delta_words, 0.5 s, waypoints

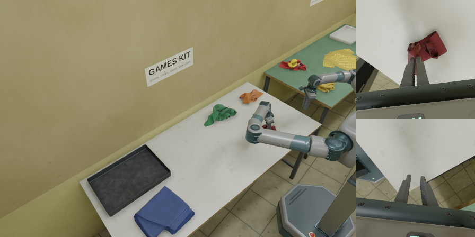R 933 1474 1594, 0 100 0, 4 0 100, 26. L 622 1535 1428, 30 95 5, -22 2 97, 5. Base. Camera 1625, -4 70 72, 100 6 0

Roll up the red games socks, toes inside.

R down 1 away 1 ccw 1 L left 5 down 15 away 40 tipnear 9 ccw 17 tipleft 6 close 1 B500501500
